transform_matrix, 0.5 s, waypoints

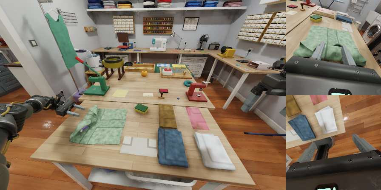R 453 -358 331, 0 0 -100, 0 -100 0, 110. L 541 512 95, 5 -96 -28, -100 -5 -1, 50. Base. Camera 137 15 568, 81 14 -57, 17 -99 0
right matrix: 1.000 0.000 0.000 0.453 0.000 -1.000 0.000 -0.358 0.000 0.000 -1.000 0.331; gripper: 0.110
left matrix: 0.005 -0.999 0.046 0.541 -0.275 -0.045 -0.960 0.512 0.961 -0.008 -0.275 0.095; gripper: 0.050
base: 0.000 0.000 0.000

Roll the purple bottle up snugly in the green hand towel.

left matrix: 0.013 -0.999 0.043 0.543 -0.274 -0.045 -0.961 0.495 0.962 0.001 -0.274 0.082; gripper: 0.034
